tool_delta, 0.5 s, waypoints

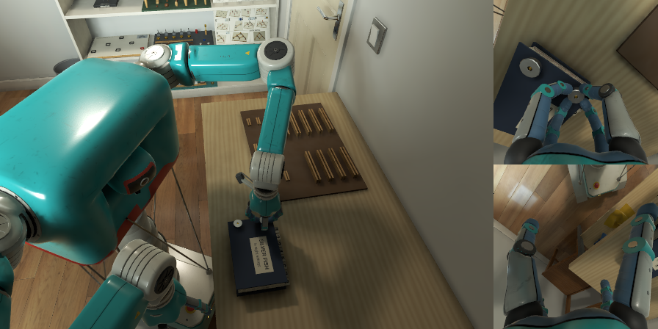R -152 649 189, -1 100 -1, 99 2 16, 126, tips 0 -72 123, 95 0 110, 0 72 123, -95 0 110. L 44 729 462, 0 100 0, -2 0 100, 20, tips 0 16 123, 16 0 122, 0 -17 123, -18 0 123. Base. Camera 1549, 0 74 67, 100 0 0

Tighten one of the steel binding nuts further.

R500500500t500501500i501500499m500499500r498500498 L500499500500500500519t500511500i510500500m500491500r490500500 B500500500
